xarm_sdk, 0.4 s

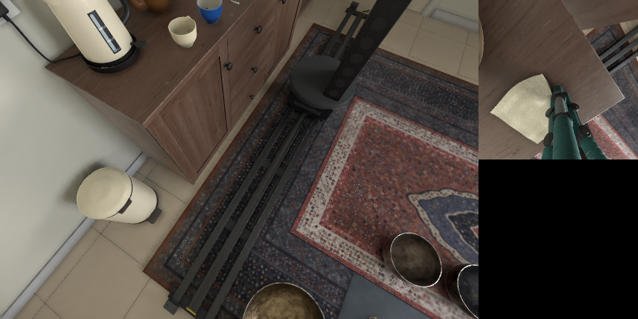R 466 -275 815, 0 0 -100, 5 -100 0, 6. Base. Camera -26 1148 1297, 19 -32 -93, -86 -52 0
arm.set_servo_cartesian([465.7, -275.0, 814.5, -179.8, -0.1, 2.8])
arm.set_gripper_position(37)
base.move(0.0, 0.0, 0.0)

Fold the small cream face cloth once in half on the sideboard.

arm.set_servo_cartesian([465.7, -275.1, 811.8, -179.8, 0.0, 2.7])
arm.set_gripper_position(0)
